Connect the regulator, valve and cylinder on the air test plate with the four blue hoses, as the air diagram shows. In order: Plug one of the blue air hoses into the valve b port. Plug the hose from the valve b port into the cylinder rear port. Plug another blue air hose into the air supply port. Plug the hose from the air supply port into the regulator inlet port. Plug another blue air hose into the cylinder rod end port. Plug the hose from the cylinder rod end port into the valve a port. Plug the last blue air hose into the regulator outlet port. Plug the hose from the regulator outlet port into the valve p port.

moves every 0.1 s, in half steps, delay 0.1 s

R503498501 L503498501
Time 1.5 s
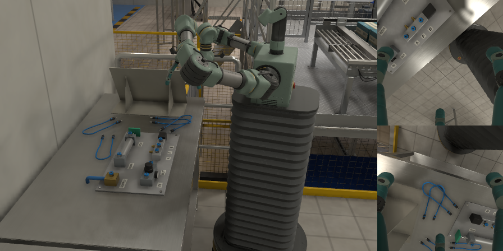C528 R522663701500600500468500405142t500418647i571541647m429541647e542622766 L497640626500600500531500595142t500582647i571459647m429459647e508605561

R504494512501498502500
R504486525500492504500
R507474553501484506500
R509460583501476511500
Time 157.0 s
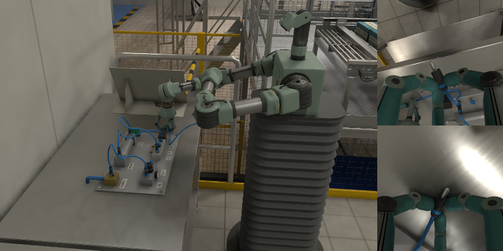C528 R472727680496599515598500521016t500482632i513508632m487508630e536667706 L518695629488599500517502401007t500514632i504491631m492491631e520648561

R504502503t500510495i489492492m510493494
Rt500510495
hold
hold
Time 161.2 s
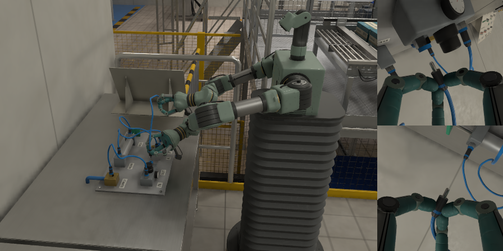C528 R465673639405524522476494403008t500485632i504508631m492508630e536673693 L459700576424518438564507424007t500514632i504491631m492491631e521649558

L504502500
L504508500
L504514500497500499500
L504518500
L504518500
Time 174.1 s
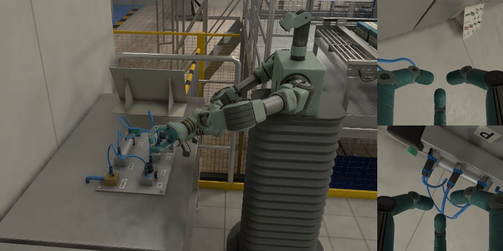C528 R474699618405523521477495403028t500481632i526510635m484510633e543685676 L467670534424518438564506423022t500519632i517491632m483490633e543628516

R512396566e486482546
R506418551e489482531
R505448531e493488517
Re497492506
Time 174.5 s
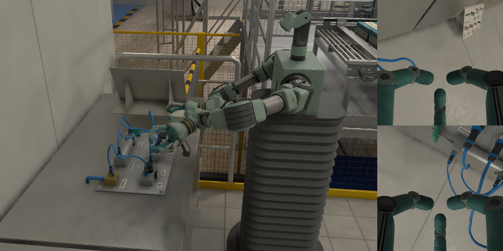C528 R477679630405523521477495403023t500481632i517510633m484510633e541683685 L467670535424518438564506423022t500519632i517491632m483490633e543628516

hold
R504496503
hold
hold
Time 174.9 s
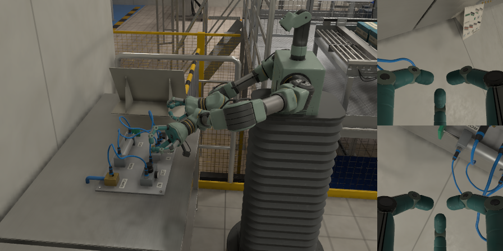C528 R478676632405523521477495403022t500481632i517510633m484510633e541682686 L467670534424518438564506423022t500519632i517491632m483490633e543628516

hold
hold
hold
hold
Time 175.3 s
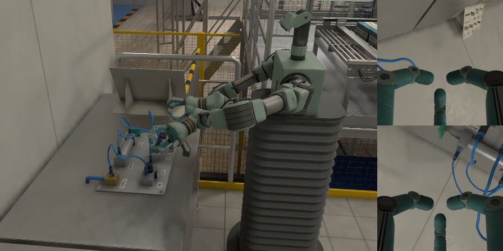C528 R478676632405523521477495403022t500481632i517510633m484510633e541682686 L467670534424518438564506423022t500519632i517491632m483490633e543628516

hold
hold
hold
hold
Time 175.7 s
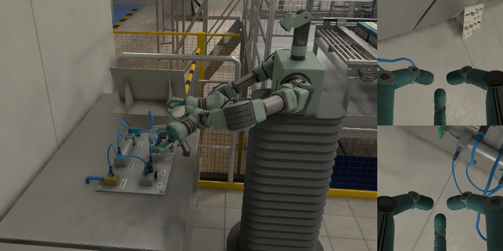C528 R478676632405523521477495403022t500481632i517510633m484510633e541682686 L467670534424518438564506423022t500519632i517491632m483490633e543628516

done
